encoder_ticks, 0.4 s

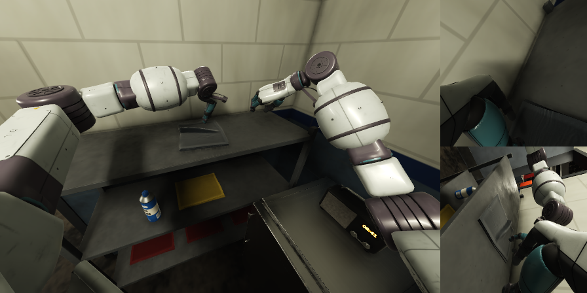R joints 79 9 -36 81 81 -80 -79, 774 146 1346, 56 40 -73, -51 85 7, 23, tips 21 28 153, 22 88 155, 9 54 93. L joints 110 58 -94 95 55 -78 45, 782 427 1252, 1 31 -95, -98 -18 -7, 20, tips 22 -28 153, 23 -83 154, 8 -54 93. Torso joints 561. Head 25 33. Camera 120 37 1561, 76 35 -54, 42 -91 0
2944,2154,1635,2966,2975,1138,1152,23,21,28,153,22,88,155,9,54,93,3295,2707,975,3134,2670,1158,2563,20,22,-28,153,23,-83,154,8,-54,93,561,2332,2423

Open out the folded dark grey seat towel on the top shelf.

2944,2154,1635,2965,2975,1138,1151,22,22,28,154,22,87,155,9,54,93,3285,2699,979,3087,2697,1258,2365,8,22,-34,152,24,-80,154,9,-54,91,561,2332,2423
